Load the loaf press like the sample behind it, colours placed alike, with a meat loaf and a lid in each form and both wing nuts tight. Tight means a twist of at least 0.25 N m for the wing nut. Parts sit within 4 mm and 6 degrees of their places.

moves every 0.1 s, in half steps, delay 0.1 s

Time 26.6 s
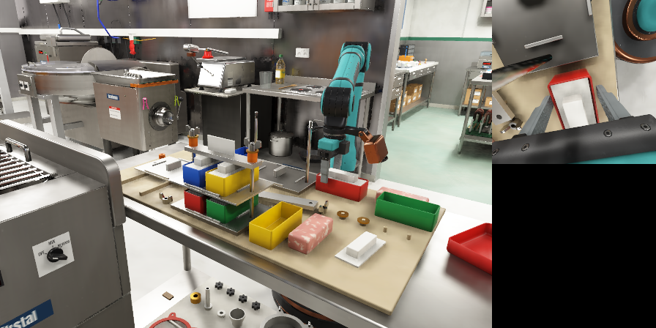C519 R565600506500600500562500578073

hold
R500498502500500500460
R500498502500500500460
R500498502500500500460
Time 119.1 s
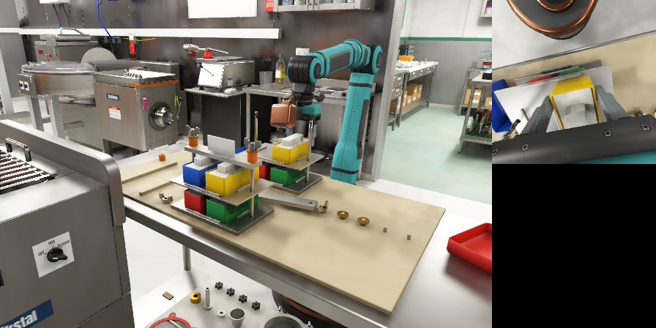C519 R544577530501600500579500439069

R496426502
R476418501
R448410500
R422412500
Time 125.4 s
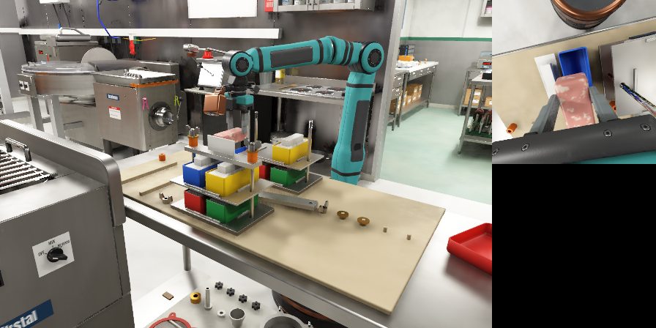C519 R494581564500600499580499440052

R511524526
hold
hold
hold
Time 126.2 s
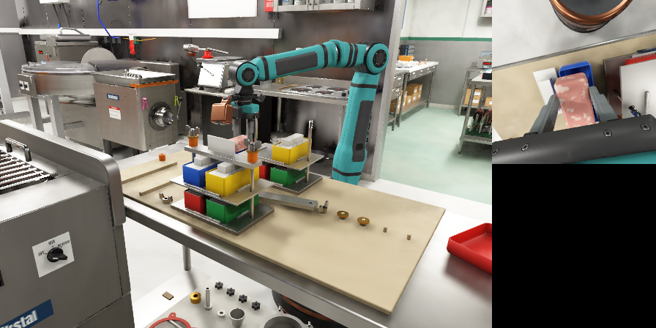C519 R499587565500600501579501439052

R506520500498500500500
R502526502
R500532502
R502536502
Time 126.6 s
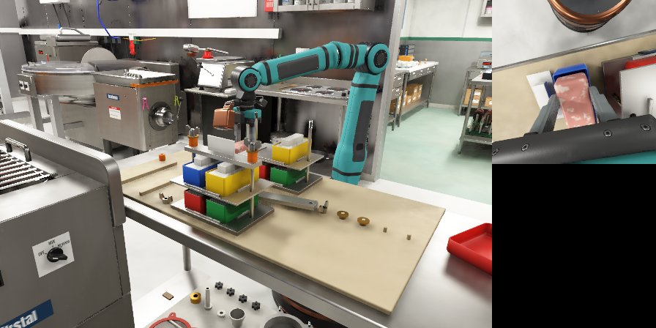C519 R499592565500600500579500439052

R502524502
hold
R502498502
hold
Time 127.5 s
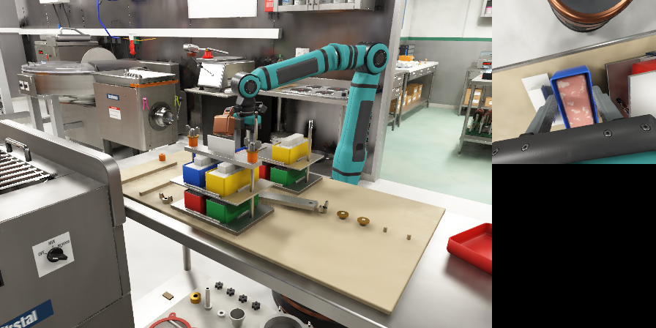C519 R499596565500600500579500439058

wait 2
R502484502
R498470504
R484454511
R463450523
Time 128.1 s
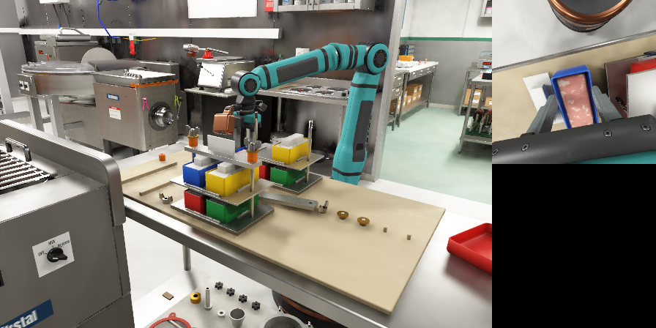C519 R499593565500600500579500439058

R443462532
R433484540500502500500
R435516538
R445540532500500500486
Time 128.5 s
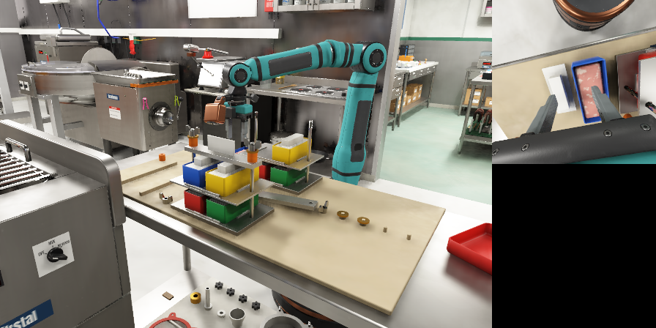C519 R490587570500600500579500439058

R465554519
R486552510
R500534504
R504514502
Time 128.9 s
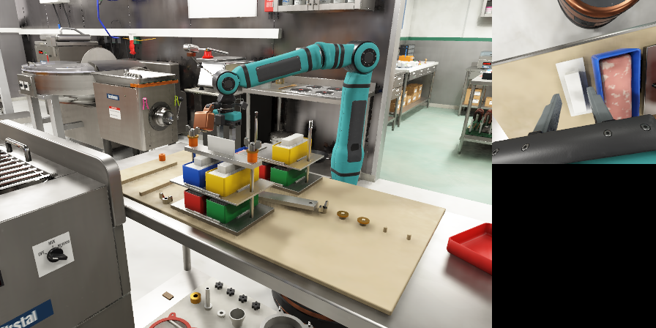C519 R482597574501600500579499439044

hold
hold
hold
R504508500500502500500
R504522500
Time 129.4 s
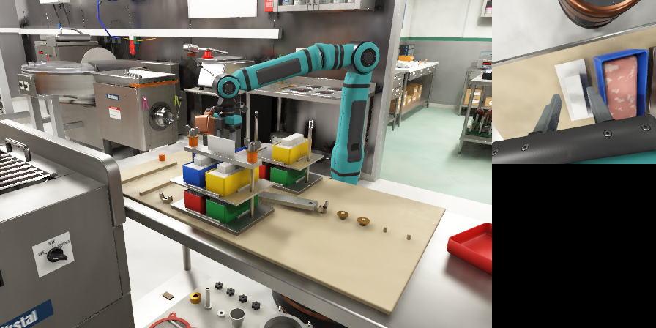C519 R482598574500600500579500439044

R504536500
R502540502
R502528502502500502500
hold
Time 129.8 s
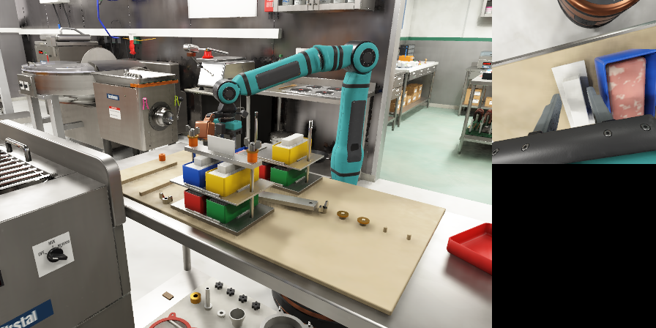C519 R482605574500600500579500438044

hold
R502496500500500500460
R502496500498500500460
R502498500498500500460
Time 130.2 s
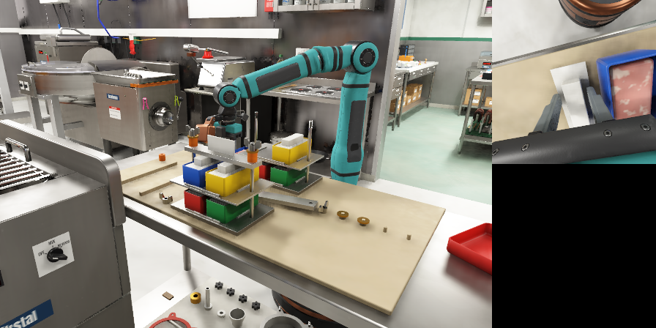C519 R482606574500600501579501438030

hold
R502498502500500500500
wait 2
R504468500
R504438500
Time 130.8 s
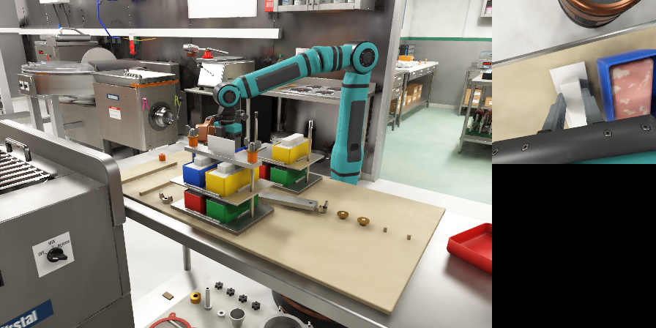C519 R482606574500600500579500438027

R504414502
R506412500
R520424485
R537442465
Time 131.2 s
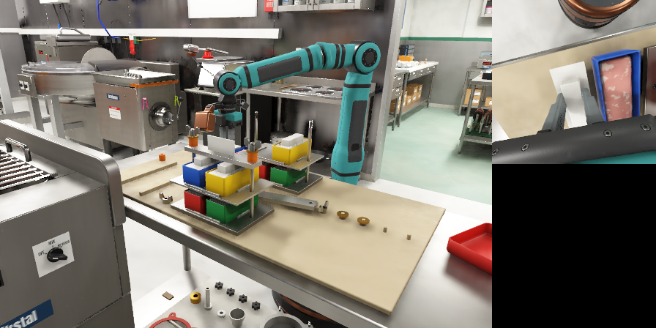C519 R482593574500600500579500438027

R549478454
R552508452
R537516469
R518508487
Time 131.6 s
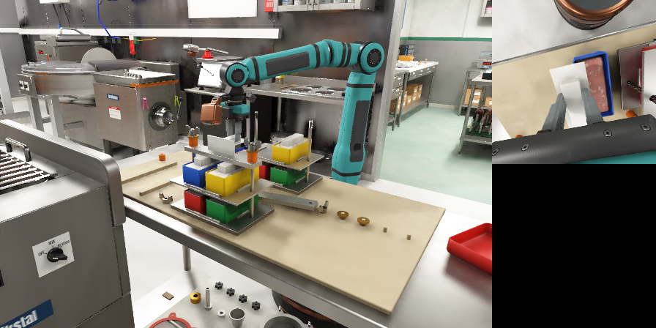C519 R491588566500600501579501438027

hold
hold
hold
R520504487
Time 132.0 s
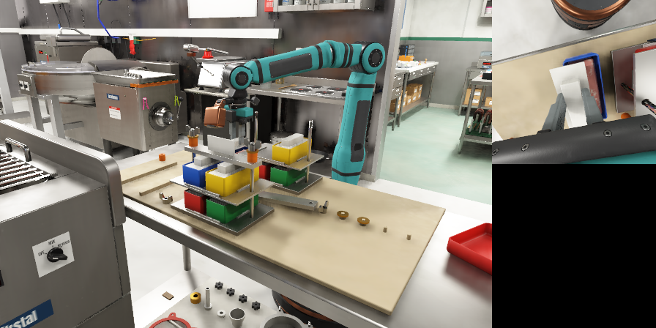C519 R492589565500600500579500438027

R535512475
R535516477500500500500
R518516491
R506520498
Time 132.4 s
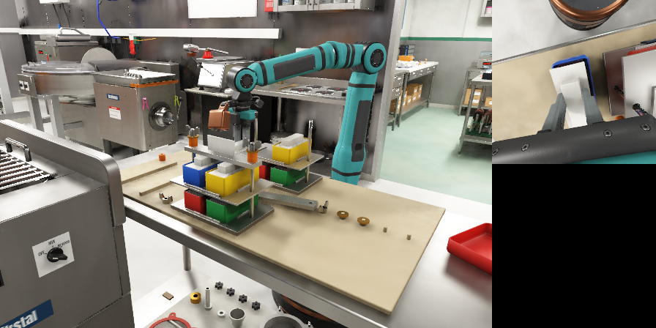C519 R497591561500600501579500438027

R502522500
R502516500
hold
hold
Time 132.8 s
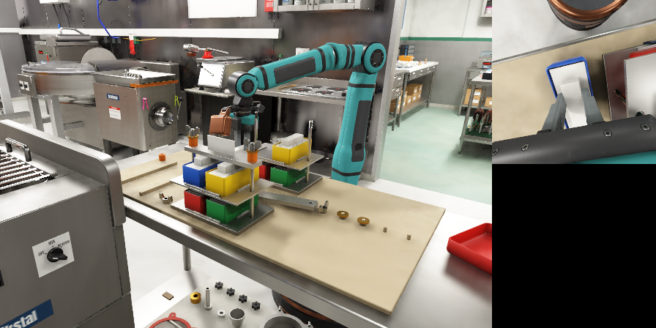C519 R497595561500600500579500438027

R502500500500500500540
R502498500500500500540
R502498500500500500540
R502498502500500500522
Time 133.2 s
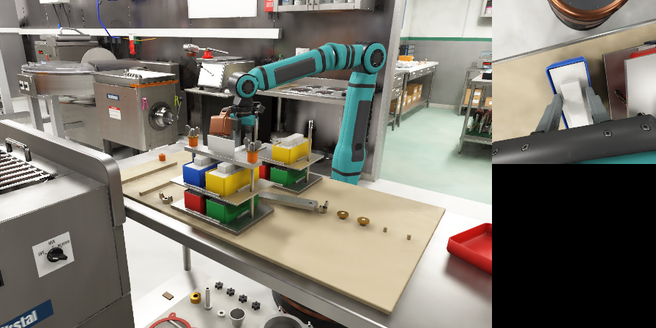C519 R497595561500600501579500438061

hold
hold
R504496504
R515496518498500500500
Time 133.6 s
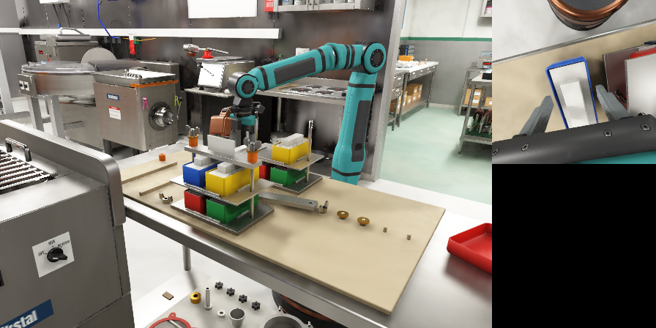C519 R497595561500600501579500438073

R525498533
R523510531
R512526514
R504532502500498500500
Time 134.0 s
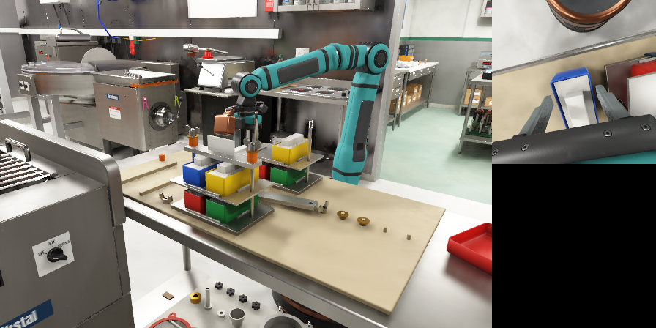C519 R500597566500600500579500438073

R500526500
R502514502
hold
hold
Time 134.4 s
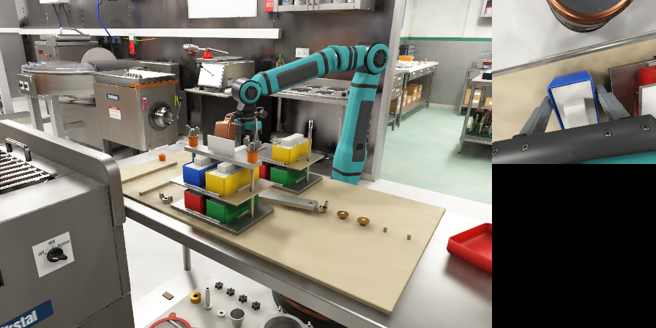C519 R500601566500600500579500439073

R502496500500500500460
R502496500500500500460
R502498500500500500460
R502498502500500502490
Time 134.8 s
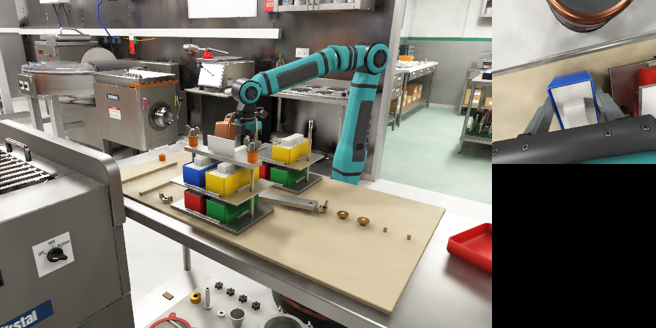C519 R500601566500600500579500439063

R502498502500500500490
R502498502500500500490
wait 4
R502450500
R504404500
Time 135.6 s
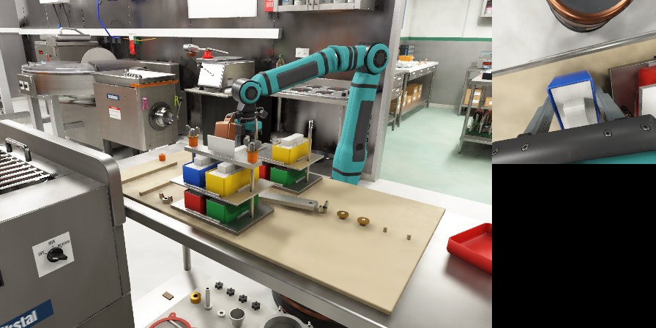C519 R500601566500600500579500439063

R506368498
R508364496
R506364492
R508366490
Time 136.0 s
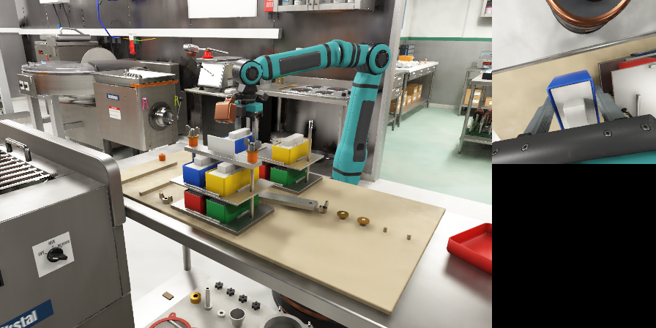C519 R501579565500600500579500439063

R510368490
R514370490
R516368493
R520374489
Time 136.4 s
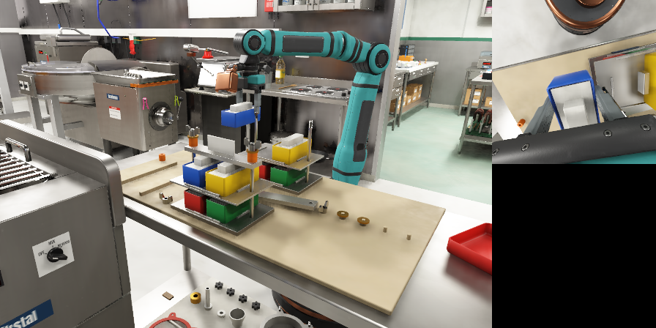C519 R502558563500600500579500439063

R537400469
R558432446
R576466428
R587490421
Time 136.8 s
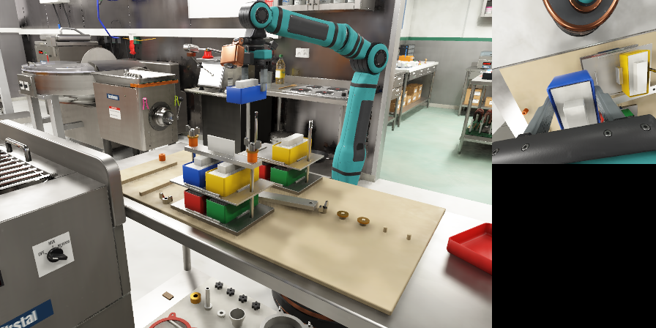C519 R510538556500600501579500439063

R586520423
R578548432
R551570458
R525584481
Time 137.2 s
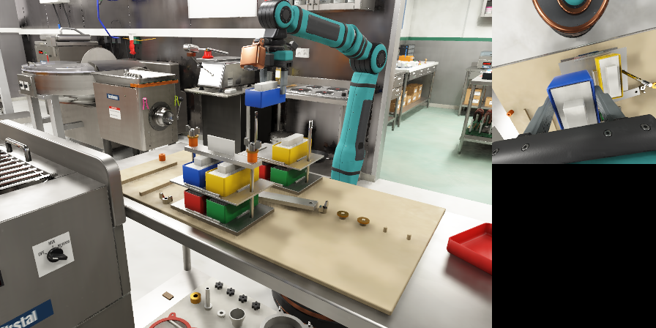C519 R525544543500600501579500439063

R504588494
R500590498
R500588500
R502584502
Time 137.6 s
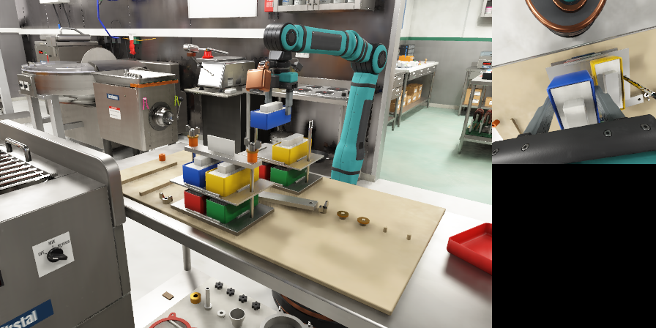C519 R526558541501600500579500439063

R502554502
R502522502
hold
hold
